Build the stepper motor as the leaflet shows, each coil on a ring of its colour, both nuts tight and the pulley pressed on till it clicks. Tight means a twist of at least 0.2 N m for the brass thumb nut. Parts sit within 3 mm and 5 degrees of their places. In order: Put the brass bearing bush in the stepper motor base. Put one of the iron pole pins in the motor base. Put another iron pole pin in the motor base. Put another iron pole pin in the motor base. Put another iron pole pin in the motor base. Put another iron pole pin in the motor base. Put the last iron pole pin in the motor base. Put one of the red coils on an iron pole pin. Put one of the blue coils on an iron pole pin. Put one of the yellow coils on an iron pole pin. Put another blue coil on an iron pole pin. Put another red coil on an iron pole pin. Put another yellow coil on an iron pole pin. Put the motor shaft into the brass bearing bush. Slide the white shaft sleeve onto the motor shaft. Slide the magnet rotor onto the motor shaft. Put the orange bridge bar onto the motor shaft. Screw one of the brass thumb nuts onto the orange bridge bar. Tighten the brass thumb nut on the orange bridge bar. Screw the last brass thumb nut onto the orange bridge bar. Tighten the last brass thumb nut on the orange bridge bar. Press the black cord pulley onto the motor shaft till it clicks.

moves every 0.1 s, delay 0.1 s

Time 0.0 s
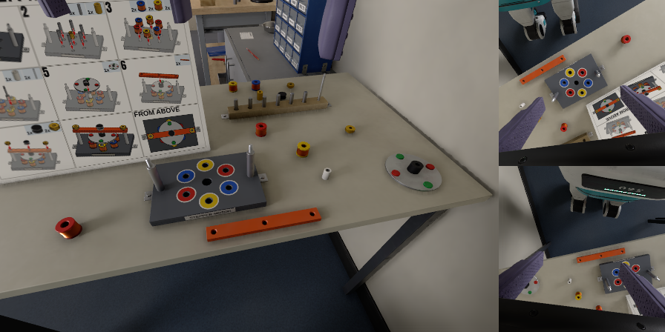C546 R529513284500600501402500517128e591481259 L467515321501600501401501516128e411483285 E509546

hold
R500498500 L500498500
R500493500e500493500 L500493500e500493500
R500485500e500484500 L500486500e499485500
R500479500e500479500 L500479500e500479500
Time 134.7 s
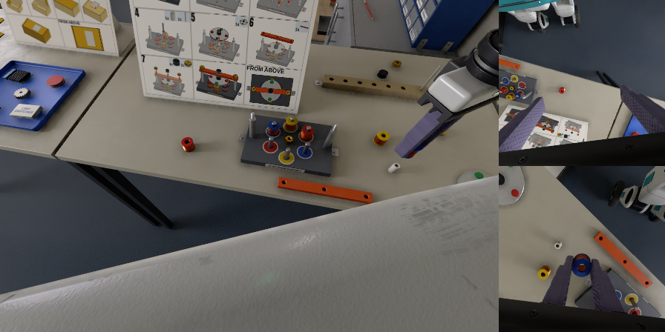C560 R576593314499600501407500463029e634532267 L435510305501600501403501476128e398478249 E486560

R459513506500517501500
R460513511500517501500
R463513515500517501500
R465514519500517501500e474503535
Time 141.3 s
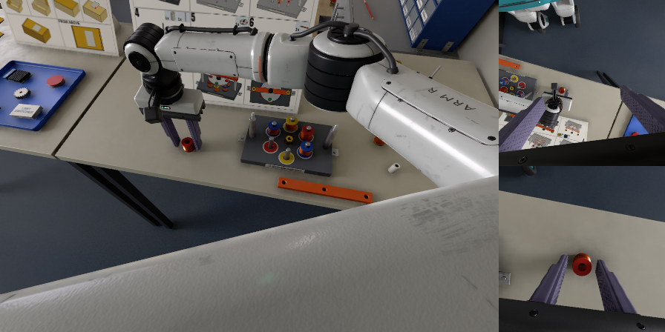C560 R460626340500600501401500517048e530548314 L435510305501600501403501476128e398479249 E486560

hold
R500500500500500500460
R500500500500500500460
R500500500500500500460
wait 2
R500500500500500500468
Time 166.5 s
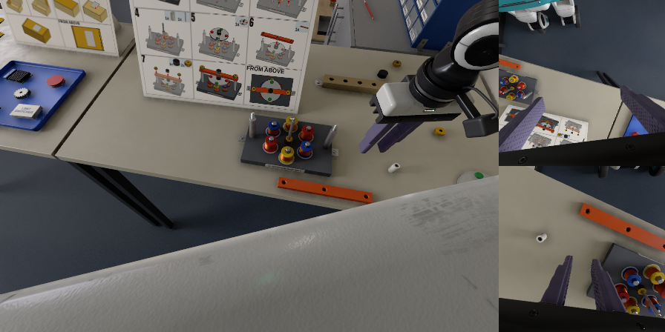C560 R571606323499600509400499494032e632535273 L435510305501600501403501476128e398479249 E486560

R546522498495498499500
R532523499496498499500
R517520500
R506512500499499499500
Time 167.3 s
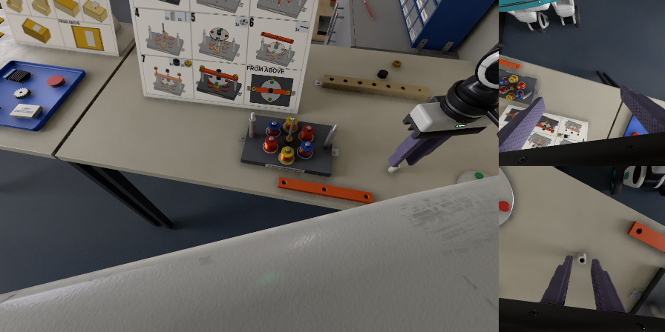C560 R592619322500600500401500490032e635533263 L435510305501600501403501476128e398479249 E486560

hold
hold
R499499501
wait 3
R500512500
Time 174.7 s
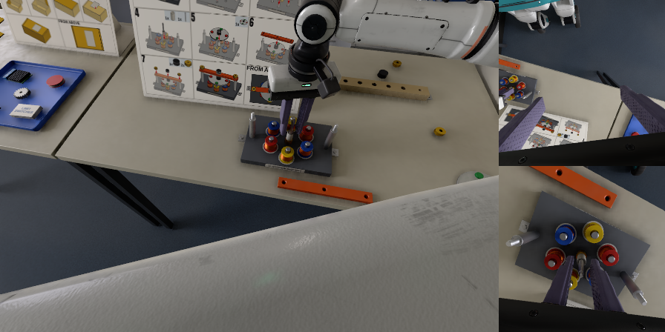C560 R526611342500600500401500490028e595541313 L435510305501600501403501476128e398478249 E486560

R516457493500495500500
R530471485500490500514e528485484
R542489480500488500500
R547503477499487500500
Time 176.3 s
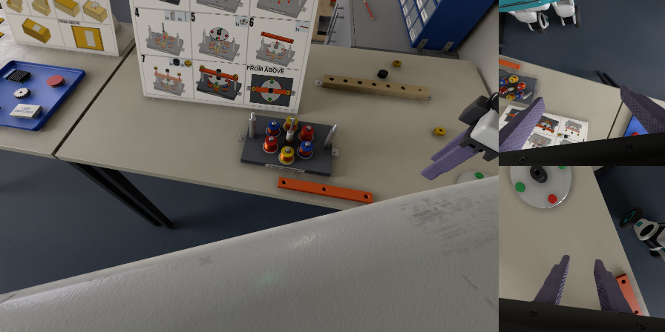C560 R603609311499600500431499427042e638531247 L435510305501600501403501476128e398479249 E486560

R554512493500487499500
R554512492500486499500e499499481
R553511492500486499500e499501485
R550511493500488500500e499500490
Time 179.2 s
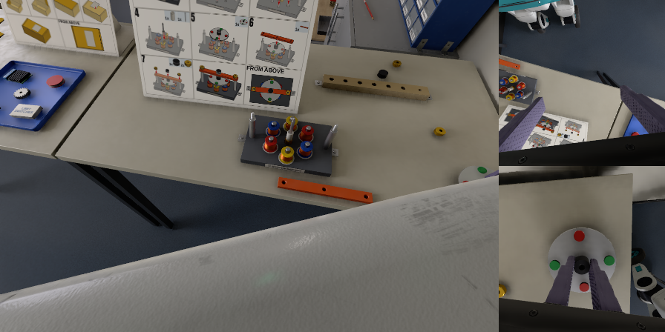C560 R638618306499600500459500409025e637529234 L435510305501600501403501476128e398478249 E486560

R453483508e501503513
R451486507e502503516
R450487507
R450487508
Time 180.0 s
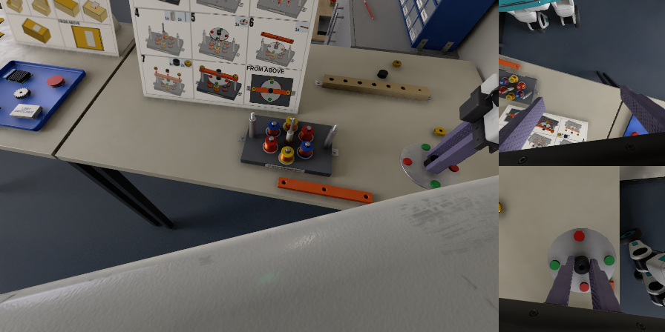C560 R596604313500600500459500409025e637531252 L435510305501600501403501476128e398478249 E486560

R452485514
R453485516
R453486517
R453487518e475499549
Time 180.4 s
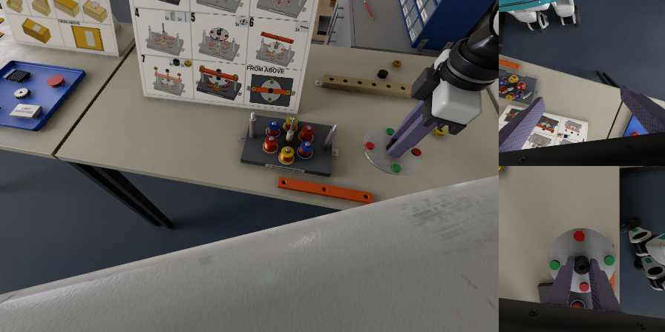C560 R574598320500600500459500409025e632534273 L435510305500600501403501476128e398478249 E486560

R452487519
R454487520
R455488521
R454488523
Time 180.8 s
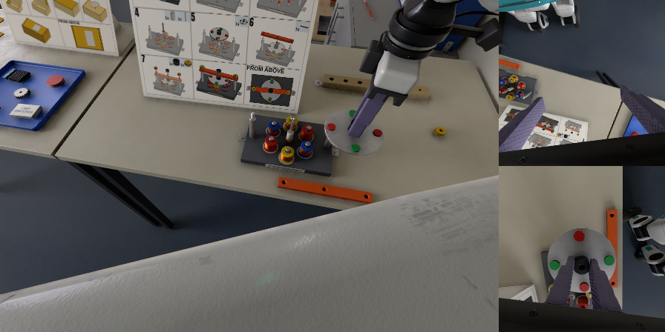C560 R553592328500600500459500409025e619533295 L435510305501600501403501476128e398478249 E486560

R453491523
R456501521
R463511519e467501521
R477518512
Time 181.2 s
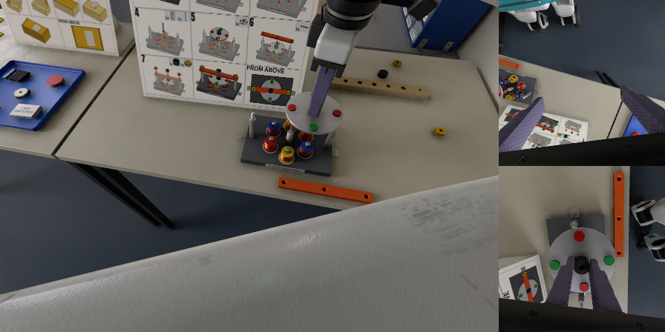C560 R533589338500600500459499409025e602532310 L435510305501600501403501476128e398478249 E486560

R491519506
R499512502
hold
R500500499
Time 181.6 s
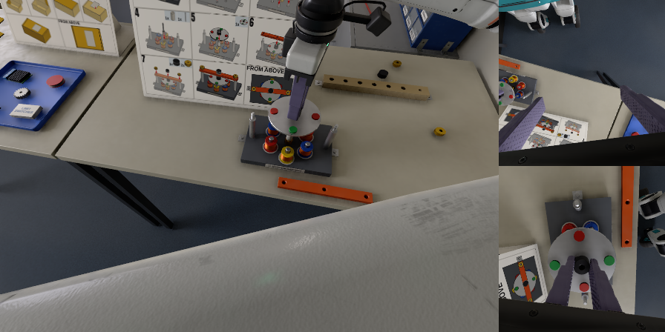C560 R527596341499600500459500409025e596535313 L435510305501600501403501476128e398478249 E486560

hold
R500500500
R501501500
R501502500
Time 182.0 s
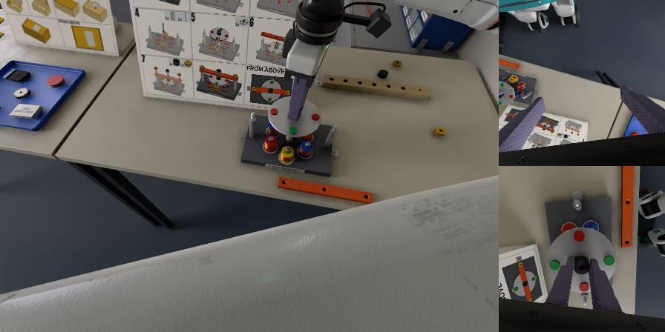C560 R527597341499600500459500409025e596535313 L435510305501600501403501476128e398479249 E486560

R500503500
R500504500
R500505500
R500504500
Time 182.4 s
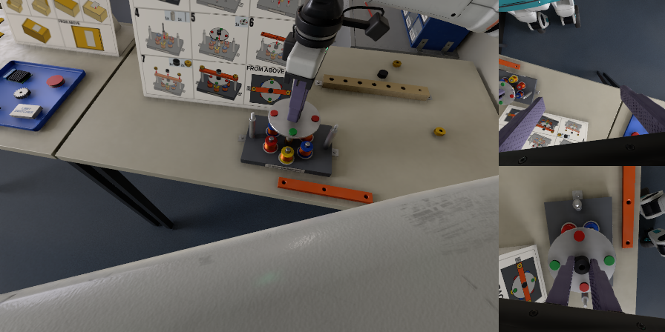C560 R527598341499600500459500409025e596535313 L435510305501600501403501476128e398479249 E486560

R500504500
R500505500
R500505499
R500504499
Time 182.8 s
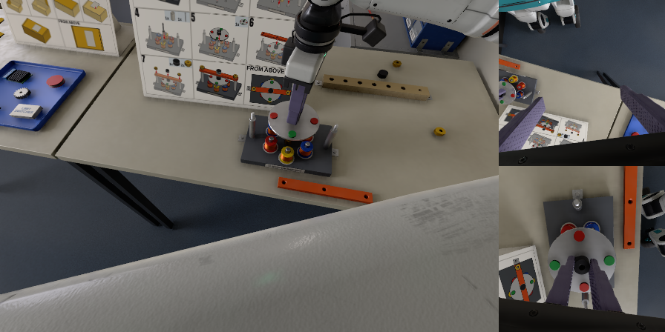C560 R527600341499600500459500409025e596536313 L435510305501600501403501476128e398479249 E486560

R500504500
R500504501
R500503501
hold
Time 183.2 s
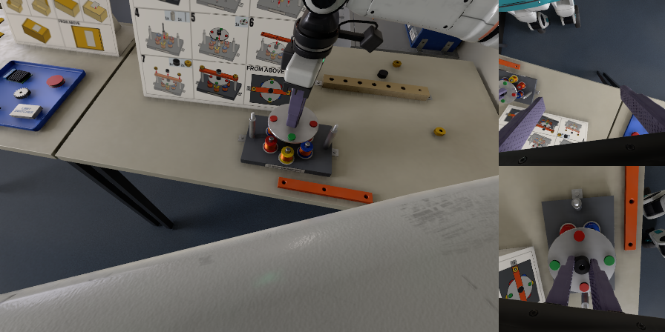C560 R527603341499600500459500409025e596537313 L435510305501600501403501476128e398479249 E486560

hold
hold
R500506500
R500512500
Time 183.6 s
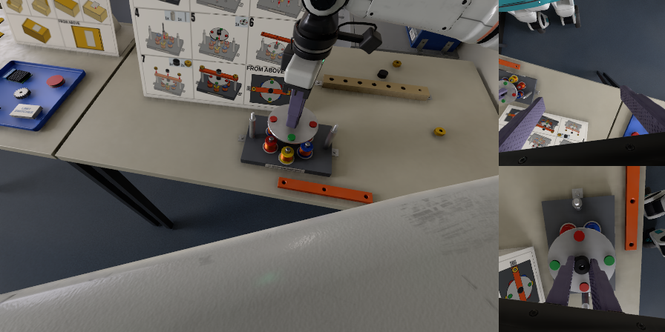C560 R527603341499600500459500409025e596538313 L435510305501600501403501476128e398478249 E486560

R500515499
R500515499
R500512500
R501508500500500500515
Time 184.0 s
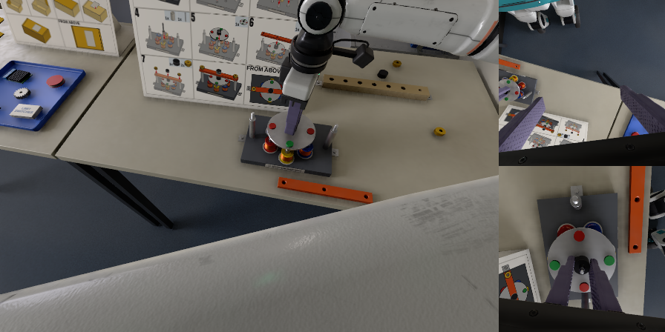C560 R527610341499600500459500409025e596540313 L435510305501600501403501476128e398478249 E486560

R500503500500500500513
hold
hold
R501498500
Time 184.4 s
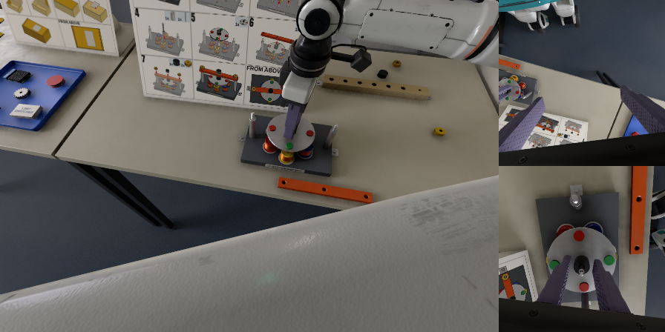C560 R527611341499600500459500409038e596541313 L435510305501600501403501476128e398478249 E486560

R501488500
R501476499
R505468491500498500500e506483498
R510469482500496500506
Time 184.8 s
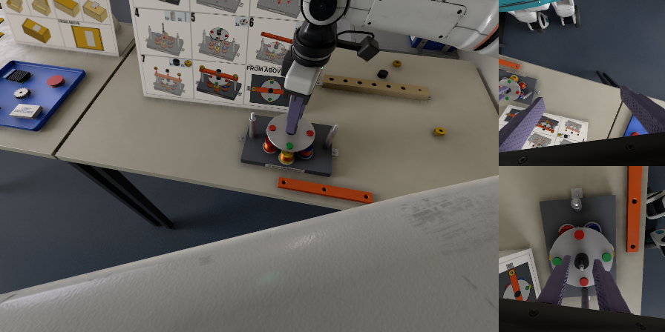C560 R528604341499600500459500409038e597539312 L435510305501600501403501476128e398478249 E486560

R518487470500495500500
R523508460499494500500
R524522456499493500500
R523527456499492500500
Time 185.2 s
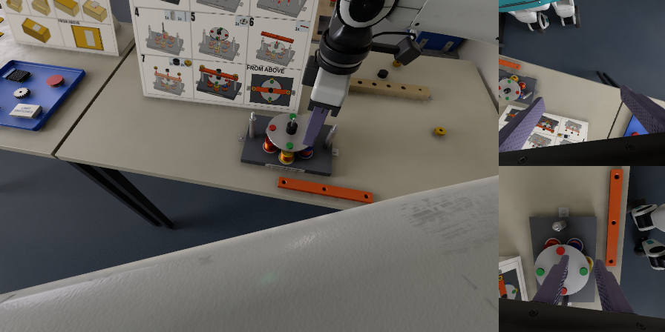C560 R536601326499600501467500406044e606536307 L435510305501600501403501476128e398478249 E486560

R521530459499492499500
R519531464499493499500
R514528475499495500500
R509522486499497500500
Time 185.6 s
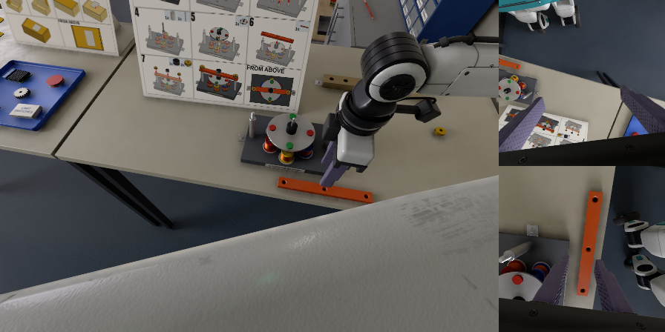C560 R545614309500600500478500403044e617540297 L435510305501600501403501476128e398478249 E486560

R504512495500498500500
R501504499
hold
hold
R500508501
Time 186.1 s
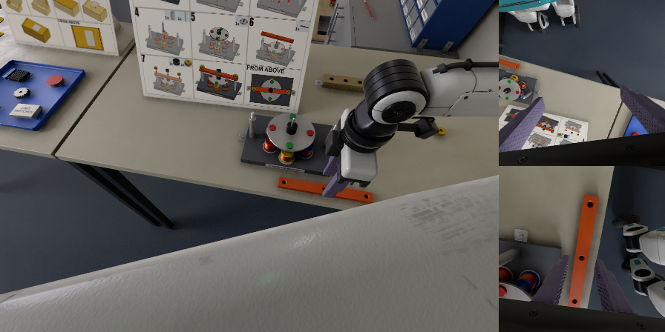C560 R546619307499600500480500402044e619542294 L435510305501600501403501476128e398478249 E486560

R500516501e497502502
R500517500
R500514500
R500511499
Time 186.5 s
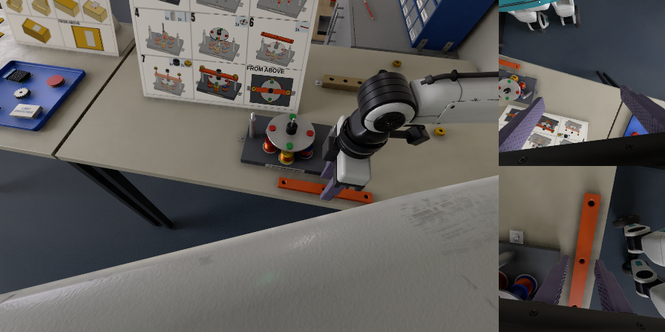C560 R546624308499600500480500402044e618544294 L435510305501600501403501476128e398478249 E486560

R500508500
hold
R500501500
hold
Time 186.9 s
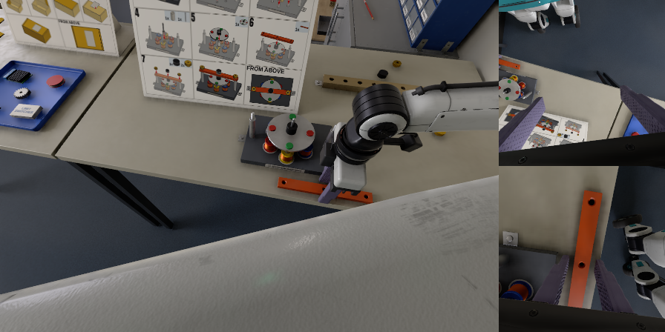C560 R546628307499600500480500402044e618545294 L435510305501600501403501476128e398479249 E486560

R500500500500500500460
R500500500500500500460
R500500500500500500460
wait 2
R500500500500500500474
hold
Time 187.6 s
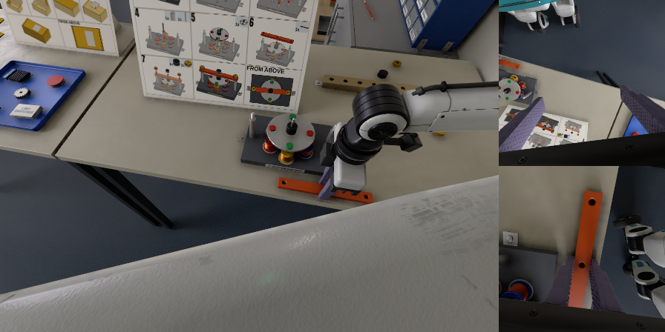C560 R546628307499600500480500402025e618545294 L435510305501600501403501476128e398479249 E486560

hold
R500494501
R499483502
R495471507
R491462515
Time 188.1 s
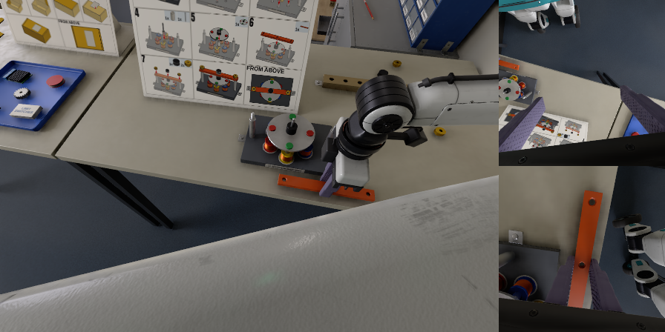C560 R546623308499600500480500402025e618544294 L435510305501600501403501476128e398478249 E486560

R487460524
R483464531
R479469535
R477472537500500500500e474488523
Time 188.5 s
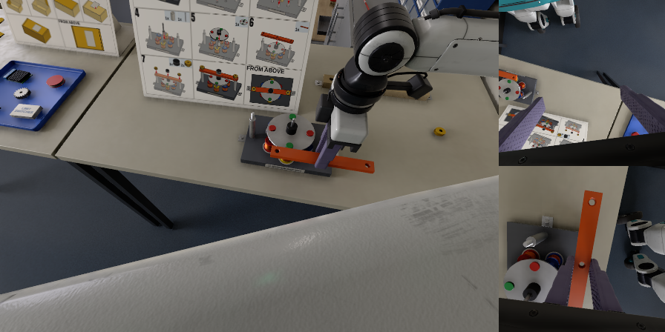C560 R539607319499600500480499402025e613539300 L435510305501600501403501476128e398478249 E486560

R478476539
R479481540
R482491535
R487502525
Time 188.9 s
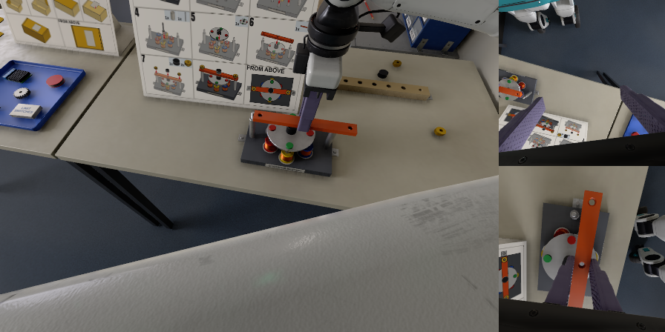C560 R530597336499600499480499402025e601535310 L435510305501600501403501476128e398478249 E486560

R493507514
hold
hold
hold
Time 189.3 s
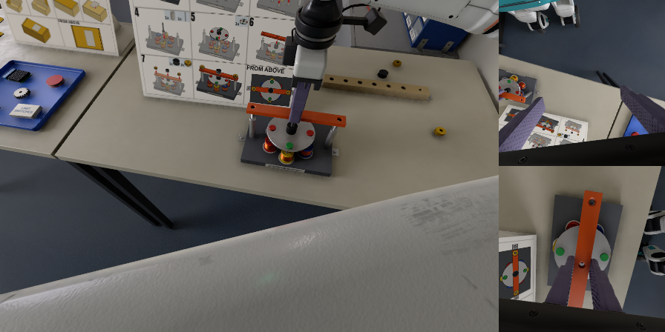C560 R527599342499600500480499402025e596536313 L435510305501600501403501476128e398478249 E486560

hold
R500500500
R500501500
R500502500
R500503499
R500504499
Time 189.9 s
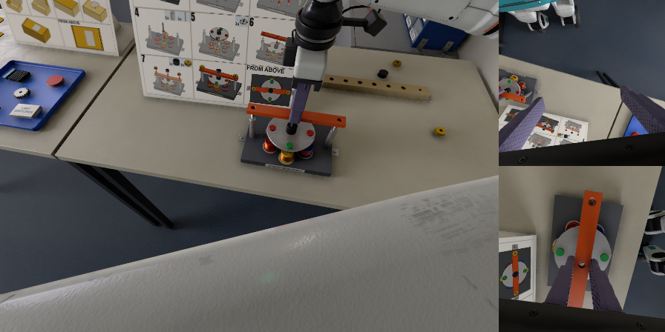C560 R527599342499600500480500402025e596536313 L435510305501600501403501476128e398478249 E486560

R500504499
R501504500
R500504500
R500504500
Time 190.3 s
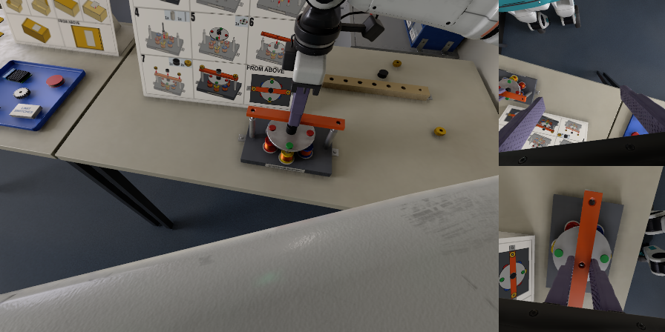C560 R527601341499600500480500402026e596537313 L435510305501600501403501476128e398478249 E486560

R500505500
R500504500
R500503500
R500504500
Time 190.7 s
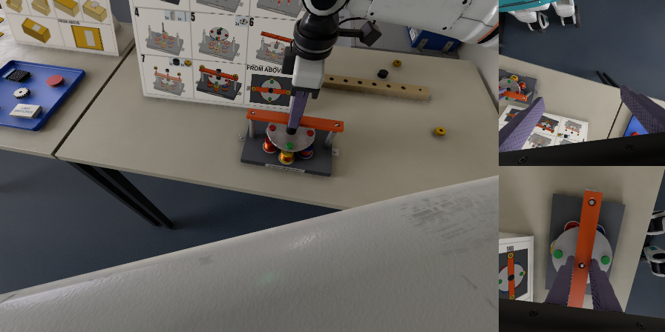C560 R527603341499600500480500402025e596538313 L435510305501600501403501476128e398478249 E486560

R500504500
R500504500
R500504500
R500504500
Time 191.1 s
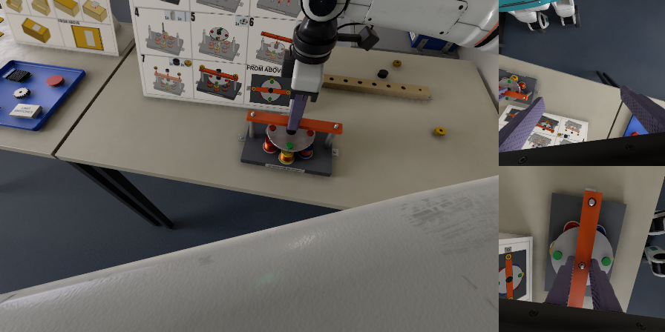C560 R527605341499600500480499402025e596539313 L435510305501600501403501476128e398478249 E486560

hold
hold
hold
R500500500 L500498501
hold
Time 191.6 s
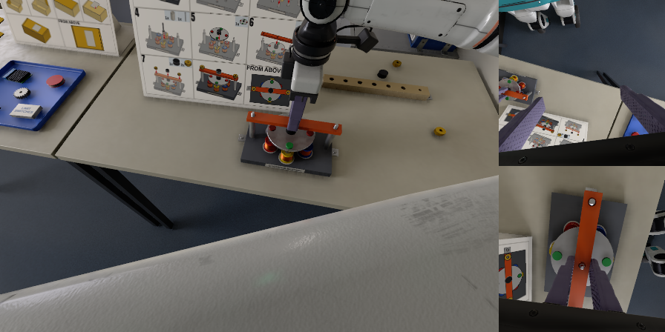C560 R527606342499600500480500402025e596539313 L435510305501600501403501476128e398478249 E486560

L500500500
hold
R500500500500500500514 L500500500
R500500500500500500512
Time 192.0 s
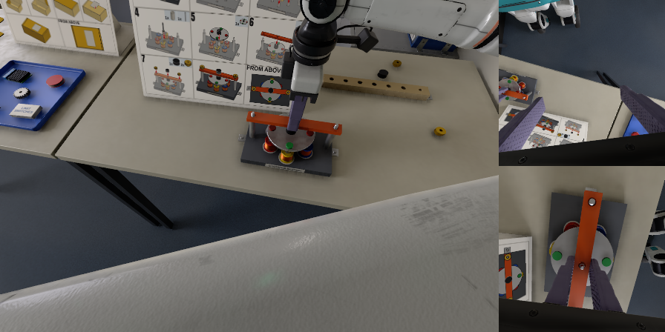C560 R527606341499600500480500402025e596539313 L435510305501600501403501476128e398478249 E486560

hold
hold
hold
hold
R500495500
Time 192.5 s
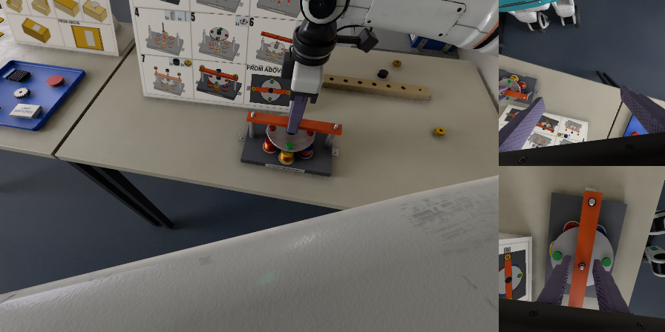C560 R527606341499600500480500402038e596539313 L435510305501600501403501476128e398478249 E486560

R500484500
R506476500500498500500
R522474502500492500500
R538479504500488500504
